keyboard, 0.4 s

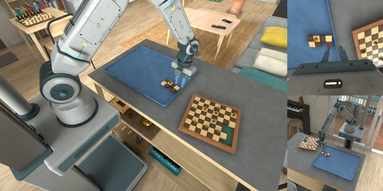R 178 553 579, 0 100 0, 70 0 -71, 26. Base. Camera 637, -2 74 67, 100 3 0

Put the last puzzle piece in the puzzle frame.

> a29 f16 w57 e3
